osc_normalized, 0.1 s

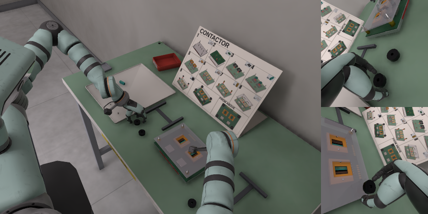R 625 -150 922, -1 -1 -100, 75 66 -1, 24, tips 12 14 104, 13 65 105, 6 36 62. L 483 161 874, 0 0 -100, -87 49 0, 26, tips 13 -13 105, 12 -66 106, 5 -37 62. Base. Camera 211 -488 1647, 36 61 -70, 86 -51 0

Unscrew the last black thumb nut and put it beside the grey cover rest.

[-0.004, 0.004, 0.002, -0.008, 0.007, -0.250, 0.41, 0.000, 0.000, 0.000, 0.000, 0.000, 0.000, 0.000, 0.000, 0.000, 0.000, 0.000, 0.000, 0.000, 0.000, 0.000, 0.37, 0.000, 0.000, 0.000, 0.000, 0.000, 0.000, 0.000, 0.000, 0.000, 0.000, 0.000, 0.000]
